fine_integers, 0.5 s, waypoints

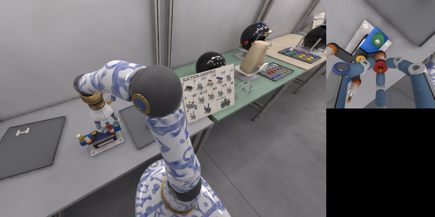R 446 169 153, 0 1 -100, -98 -17 0, 23, tips 0 -20 146, 16 9 145, -17 9 145. Base. Head -30 47. Camera 9 111 657, 59 -34 -73, -50 -87 0
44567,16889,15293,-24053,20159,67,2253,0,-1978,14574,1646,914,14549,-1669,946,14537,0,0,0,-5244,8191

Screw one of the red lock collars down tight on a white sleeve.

44634,16850,14883,-23032,21360,43,720,0,-1348,14334,777,552,14169,-735,413,14069,2,0,0,-5241,8194
